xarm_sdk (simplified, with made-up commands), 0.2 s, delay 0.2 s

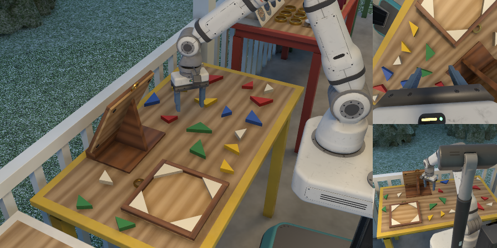R 533 88 198, 0 0 -100, 78 63 0, 69. Base. Camera 142 1140 960, 29 -75 -60, -94 -35 -1
arm.set_servo_cartesian([532.6, 87.5, 198.5, 179.8, -0.1, 128.9])
arm.set_gripper_position(535)
base.move(0.0, 0.0, 0.0)

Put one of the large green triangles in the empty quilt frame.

arm.set_servo_cartesian([512.2, 78.0, 111.3, 179.8, -0.1, 121.9])
arm.set_gripper_position(512)
base.move(0.1, 0.0, 0.0)
